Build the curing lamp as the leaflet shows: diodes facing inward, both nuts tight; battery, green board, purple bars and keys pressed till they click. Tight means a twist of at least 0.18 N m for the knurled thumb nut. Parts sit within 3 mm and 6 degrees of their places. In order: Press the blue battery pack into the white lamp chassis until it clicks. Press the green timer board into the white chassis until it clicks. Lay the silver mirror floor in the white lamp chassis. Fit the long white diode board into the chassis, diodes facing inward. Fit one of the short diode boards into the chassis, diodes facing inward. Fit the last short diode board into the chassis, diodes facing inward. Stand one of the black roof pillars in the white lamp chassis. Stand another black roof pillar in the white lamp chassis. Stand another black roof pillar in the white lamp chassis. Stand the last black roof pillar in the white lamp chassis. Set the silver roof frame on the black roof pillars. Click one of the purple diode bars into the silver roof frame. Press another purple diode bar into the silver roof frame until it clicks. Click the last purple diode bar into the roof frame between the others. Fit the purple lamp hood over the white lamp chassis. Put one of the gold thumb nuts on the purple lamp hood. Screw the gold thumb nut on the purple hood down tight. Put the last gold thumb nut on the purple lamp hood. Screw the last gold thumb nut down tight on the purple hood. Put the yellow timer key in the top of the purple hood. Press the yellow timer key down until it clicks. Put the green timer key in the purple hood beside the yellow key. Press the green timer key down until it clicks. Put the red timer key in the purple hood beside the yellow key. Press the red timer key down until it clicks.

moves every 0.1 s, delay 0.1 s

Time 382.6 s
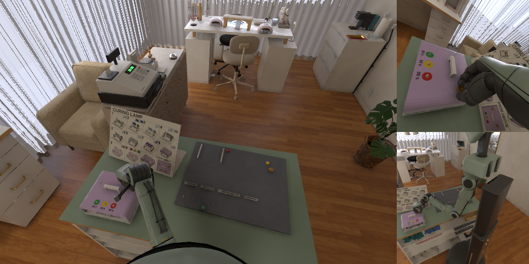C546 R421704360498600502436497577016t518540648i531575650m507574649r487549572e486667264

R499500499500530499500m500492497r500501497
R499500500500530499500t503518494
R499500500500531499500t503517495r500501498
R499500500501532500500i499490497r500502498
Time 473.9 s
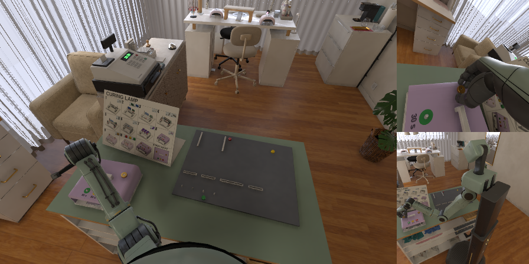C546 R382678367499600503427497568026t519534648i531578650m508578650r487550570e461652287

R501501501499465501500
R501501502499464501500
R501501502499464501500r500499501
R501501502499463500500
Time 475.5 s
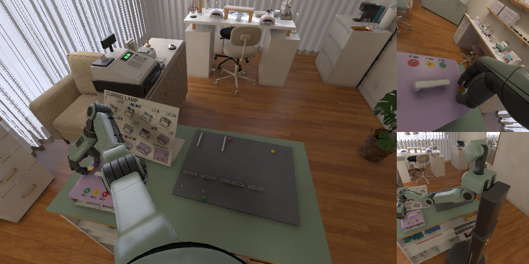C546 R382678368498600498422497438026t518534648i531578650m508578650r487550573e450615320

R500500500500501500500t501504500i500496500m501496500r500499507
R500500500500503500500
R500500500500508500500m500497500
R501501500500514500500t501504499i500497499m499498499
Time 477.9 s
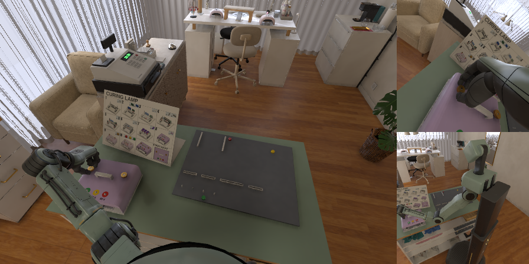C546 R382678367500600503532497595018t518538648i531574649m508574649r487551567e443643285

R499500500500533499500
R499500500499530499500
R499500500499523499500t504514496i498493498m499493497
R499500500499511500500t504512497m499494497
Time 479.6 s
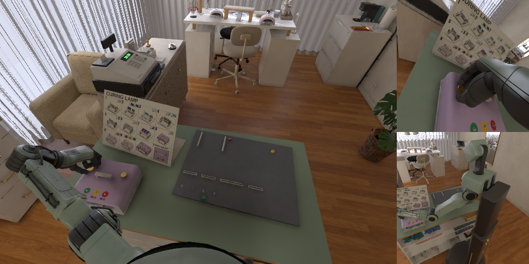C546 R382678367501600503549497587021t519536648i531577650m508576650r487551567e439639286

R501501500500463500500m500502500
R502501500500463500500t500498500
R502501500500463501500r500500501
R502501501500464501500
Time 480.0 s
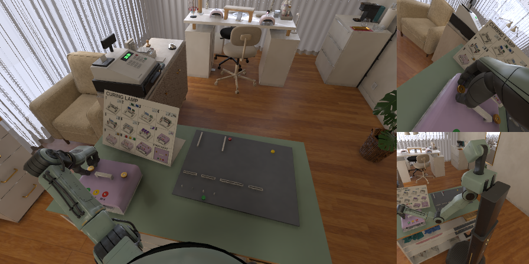C546 R382678367501600503494497600025t519535648i531578650m508578650r487551567e452650283

R502501501500465501500t500499500
R501501501500465501500
R501501501499465501500t499499500
R502501501499464500500
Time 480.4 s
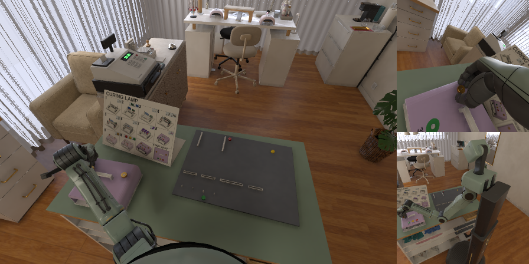C546 R382678367499600503444497582026t519534648i531578650m508579650r487551568e459652285

R502501502499465500500
R501500502499465501500
R501500502499464501500
R501501501499464501500i500501500r500499502
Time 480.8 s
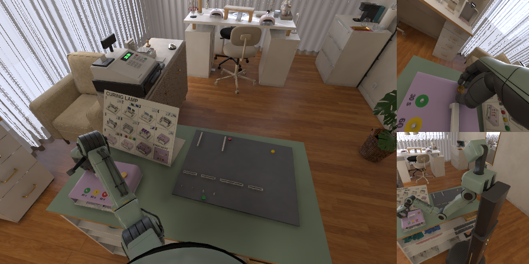C546 R382678367498600502409497541026t519534648i531578650m508579650r487551568e461648294

R501500501499463501500t501500500r500498504
R501500502499463500500r500498505
R500500502499466500500r500499504
R500500501498470500500r500500503
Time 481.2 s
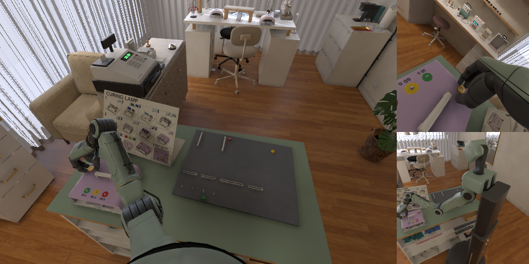C546 R382678368497600501401497487026t519534648i531579650m508579650r487549572e458637307

R501500501499473500500r500500502
R500500501499476500500
R500500501499479500500
R500500501500482499500t499499501
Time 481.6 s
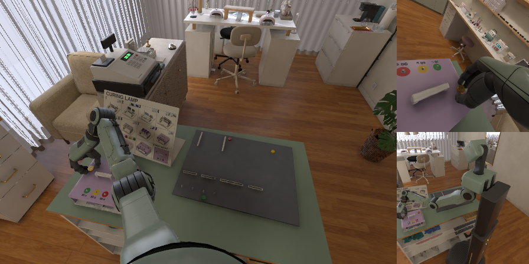C546 R382678368497600499414497449026t520534648i531579650m508579650r487549575e452621317

R500500500500489500500
Rt498499501
Rt499500500
hold
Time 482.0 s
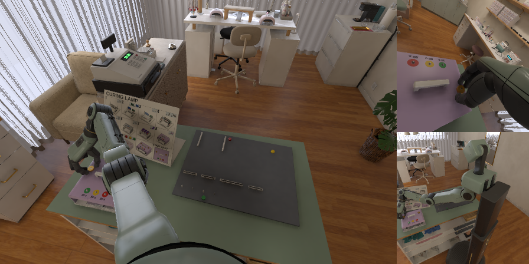C546 R382678368497600498422497438026t519534649i531579650m508579650r487549575e450616320

Rt500502500i500496500m500498500r500499505
R500501500500501500500t501505500i500493500m500495500
R500501500500504500500
R500501500500509500500t500501500i500497499m500499500
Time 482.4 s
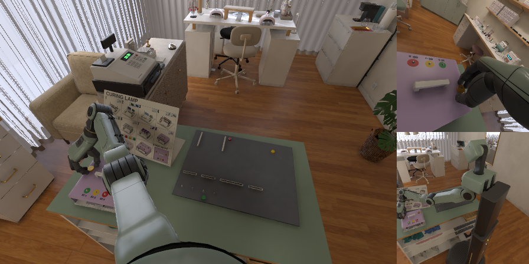C546 R382678368497600498421497439021t519536649i531576651m508576650r487548579e451617319

R501501500500515500500t501506498i499496498m500498498r500500499
R501501500500520500500t502514496i498492497m500494497r500500496
R501501500500524500500t503520494i498490497m500491496
R501500499500525500500t503524491i498487495m499489495r500500496
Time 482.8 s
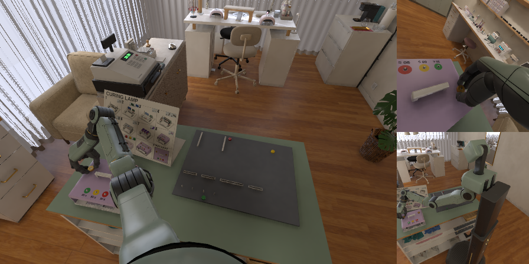C546 R382678368497600499408497460017t519539648i531575650m508575649r487548577e456631311

R500500499500528500500t504524491i497486495m499489495r500500497
R500500499500534500500r500500497
R500500499500537501500m500490496r500500497
R499500499501536501500i498485495r500501497
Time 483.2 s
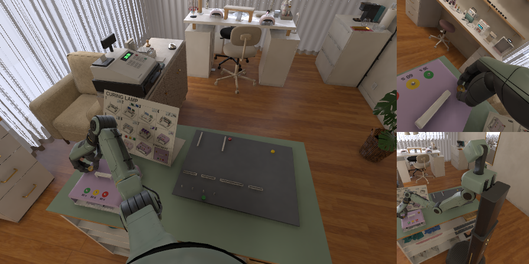C546 R383678368497600500400497507015t519540648i531575650m507574649r487548573e461644299

R499500499501535500500
R499500499500535500500i498486495r500501497
R499500499500535500500
R499500499501535500500t504521492m500491496r500501497
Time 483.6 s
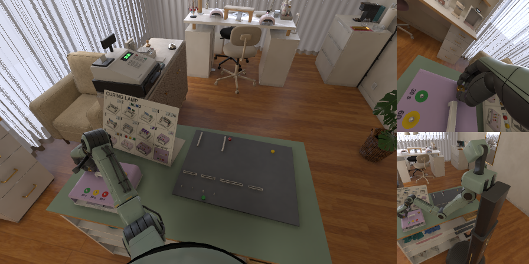C546 R383678367497600501418497558015t519540648i532574650m507574649r487549570e461651289

R498500499501534499500
R498500499500534499500
R498500500500534499500t504521493i497487496r500502499
R498500500501535499500t505522493
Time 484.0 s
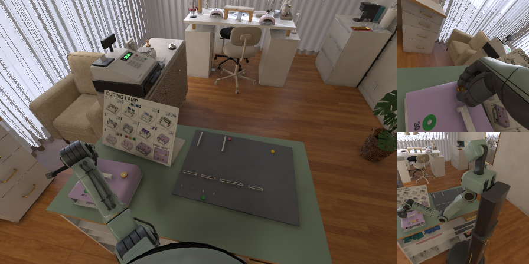C546 R382678367498600502459497591015t518539647i532574650m508574649r487550568e456652283

R498500499501536499500t505523492
R498500500500537499500
R498500500500538499500
R498500500500537499500t505522493m500492497
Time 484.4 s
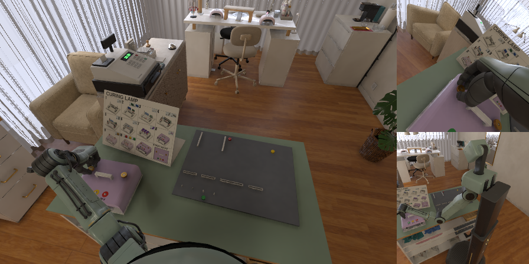C546 R382678367499600503513497599015t518539648i532574650m508574649r487552567e446645284

R498500501500535499500
R499500501499533499500t506521493i497488496
R499500501499530499500t506520493
R499500501499526499500i497489496m500492497
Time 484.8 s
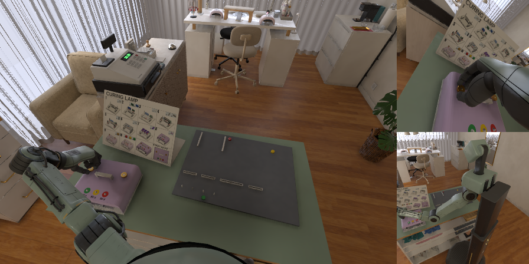C546 R382678367501600503561497579016t518539648i531574650m508574649r487552567e434632290

R499500501499523499500t506519494
R499500500499515499500
Rt506520494i498488496
hold
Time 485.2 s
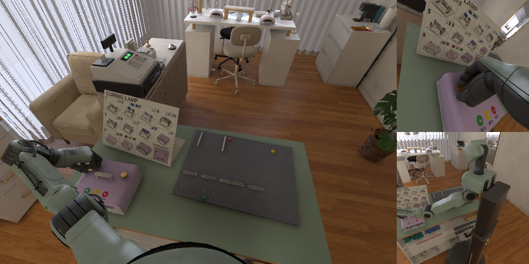C546 R381678367502600502580497559016t519539648i531574650m508574649r487552567e428622294

hold
R500500500500498499500t503511497i498493498m500496498
R500500500500495499500t500501500i499499500m500499500
R500500500499489500500t500499500i500501500m500501500
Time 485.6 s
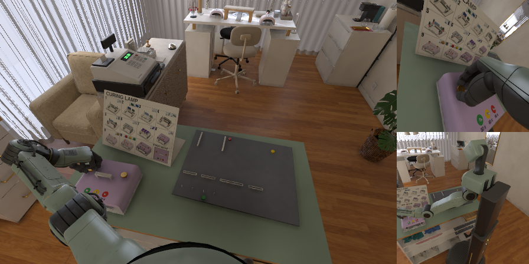C546 R382678367502600503579496561016t519539648i531574650m508574649r487552567e429624293

R500500500499482500500
R500500500500475500500t500500499i500501499m500501499
R501501499500471499500t500500499i500501500m500501500
R501501499500470499500t500498500i500503500m500503500
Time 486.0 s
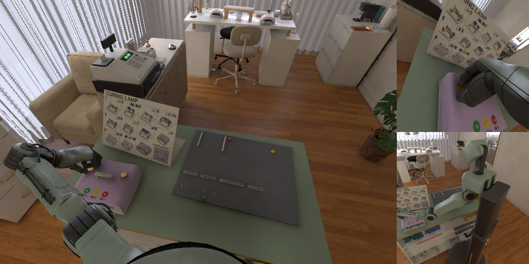C546 R382678367501600503557497582020t519537648i531576650m507576649r487552567e437636287

R501500499500466500500t499498500
R502500500500462501500
R503501500500462501500t500499500r500499502
R502501500500463500500t500499500r500497507
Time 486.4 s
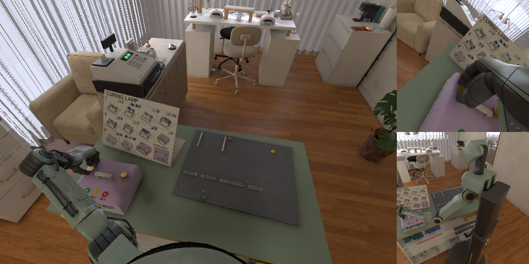C546 R382678367500600503507497600025t519535648i531578650m508579649r487552567e450648283

R501501500500464500500r500497508
R501501500499464501500r500498507
R501500501499465501500t501499501r500499505
R501500501499465501500
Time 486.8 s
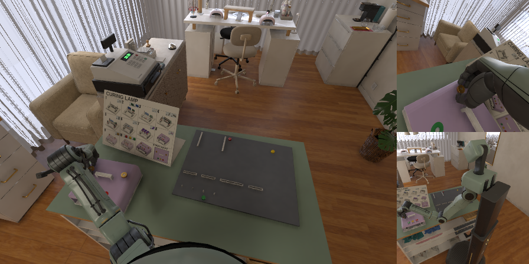C546 R382678367499600503453497588025t519534648i531579650m508579649r487549576e458652284

R501501501499465501500r500500503
R501501501499465501500
R501501501499465500500m501500501
R501501502499465500500
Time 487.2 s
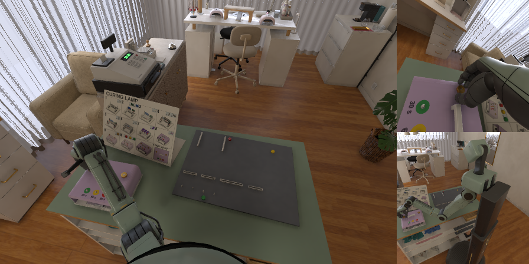C546 R382677367498600503415497552026t520534649i531579650m508579649r487548579e461650292

R501501502499464500500
R500501501498463500500
R500501501498464500500t499499500
R501501501498468501500
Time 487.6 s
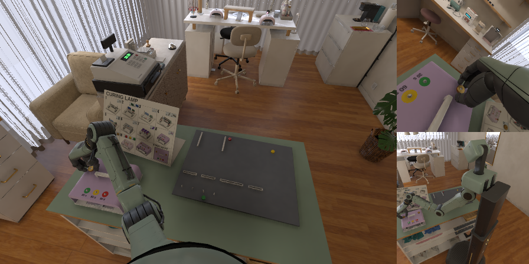C546 R382678368498600501400498499026t520534649i531579650m509579650r487549579e459640304

R500501501498472500500
R500501501499474500500
R500501500499476500500t498498500
R500501500499479500500
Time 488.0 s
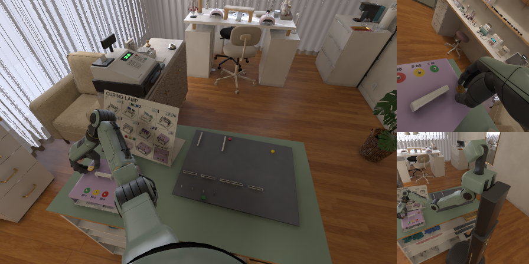C546 R382678368497600499409497458026t520534649i531579650m509579650r487549579e454626315

R500501501499481500500
R500500500500488500500
R500500500t498498500
Rt500499500
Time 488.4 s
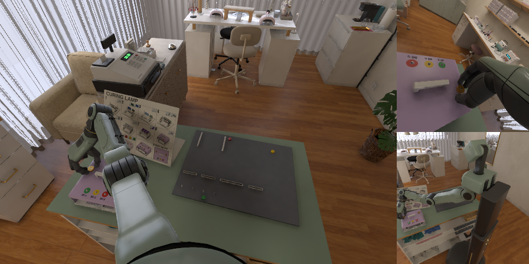C546 R382678368497600499421497438027t519533649i531579650m509579650r487549579e450616319

hold
Rt501500500i499499500m500498499r500500501
Rt501504500i499495500m500494499
R501501500499502500500i500495500m500494500
R501501500499508500500t500504500i500498500
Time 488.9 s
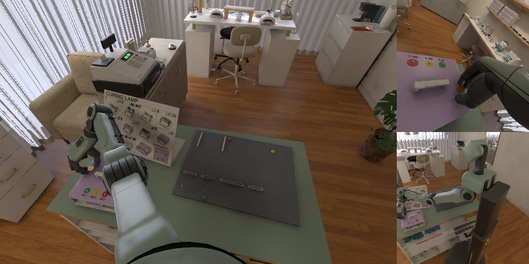C546 R382678368497600498421497439023t519534648i531577650m509576650r487549580e451617319

R501501500500514500500t500504500i500501500m500501500
R501501500500519500500t501502500i499497500m499497499
R501501499500523500500t502514496i499490497m499491496r500500497
R501501499500525500500t504525491i498483495m499485494r500500496
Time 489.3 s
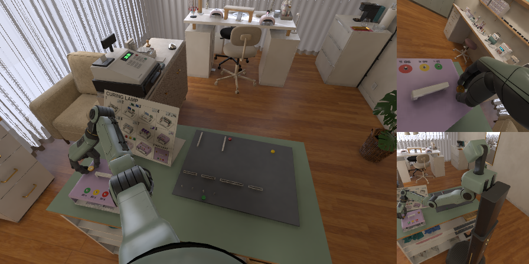C546 R382678368497600499409497459020t519537649i531576651m508575650r487549580e455630312

R501501499500529500500t504527490i498484494m499485493
R501500499500533500500t504525491m499486494r500500496
R500500499500535500500t504523492i497486495
R500500499501536500500t504521493i497487496m500487495r500500497
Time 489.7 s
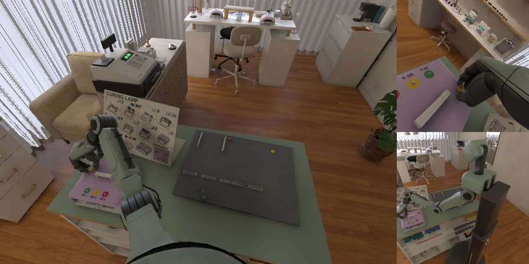C546 R383678368497600500400497503015t518539648i532574650m507573650r487549575e461643300

R500500499501536500500t504520493i497488496m500489495r500501497
R500500499500536500500t504518494m500490496r500501497
R500500499500535500500t503517494i498489496r500501497
R500500499501535500500t503516495i498489497r500501497
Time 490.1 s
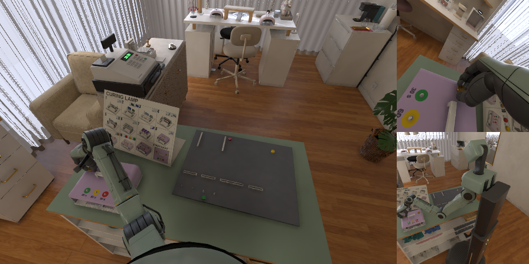C546 R383678368497600501417497555016t519539648i531574650m508573650r487550571e461651289

R500500498501535499500m500491497r500501497
R500500498501534499500t504518495m500490496
R499500499500535499500t504517495r500501498
R499500499500536499500
